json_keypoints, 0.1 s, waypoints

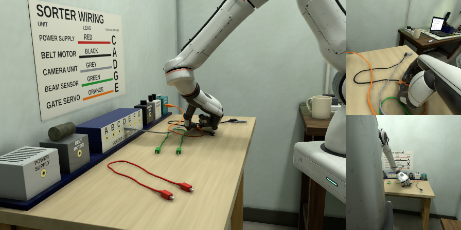R 436 -346 3, 14 -40 -90, -95 -32 0, 0, tips 25 50 154, 26 79 156, 9 61 101, -14 57 91, -30 56 81. Base. Camera 642 814 303, -10 -97 -20, -99 10 -3
{"arm": {"points": [419.0, -297.5, 111.3, 445.3, -342.9, 2.9, 426.3, -349.2, 2.8], "thumb": [24.6, 50.3, 154.2], "index": [26.1, 79.3, 156.2], "middle": [9.4, 61.5, 101.3], "ring": [-14.0, 57.2, 90.5], "little": [-30.0, 56.4, 80.9]}, "base": [0.0, 0.0, 0.000]}

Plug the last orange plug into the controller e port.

{"arm": {"points": [419.3, -297.8, 110.6, 445.7, -343.1, 2.2, 426.5, -349.5, 2.1], "thumb": [25.6, 57.3, 151.2], "index": [27.1, 73.3, 153.2], "middle": [9.4, 61.5, 96.3], "ring": [-14.0, 57.2, 86.5], "little": [-29.0, 56.9, 78.6]}, "base": [1.0, 0.3, 0.000]}
